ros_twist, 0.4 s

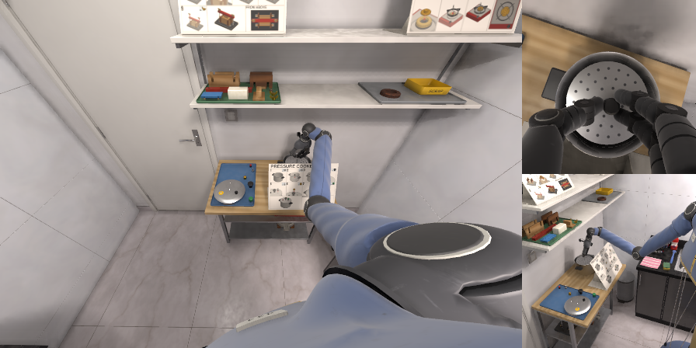R 887 -699 191, 31 -10 -95, -21 -98 4, 13, tips 0 -18 176, 15 16 177, -15 18 178. Base. Head -26 44. Camera 132 -45 953, 64 -31 -70, -44 -90 0

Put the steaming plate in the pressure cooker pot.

twist: {linear: {x: 0.001, y: 0.000, z: -0.147}, angular: {x: -0.01, y: 0.00, z: 0.00}}
gripper: {position: 0.000}
thumb: {thumb_x: 0.000, thumb_y: 0.000, thumb_z: 0.000}
index: {index_x: 0.000, index_y: 0.000, index_z: 0.000}
middle: {middle_x: 0.000, middle_y: 0.000, middle_z: 0.000}
cmd_vel: {linear: {x: 0.000, y: 0.000}, angular: {z: 0.000}}
head: {pan: 0.00, tilt: 0.00}
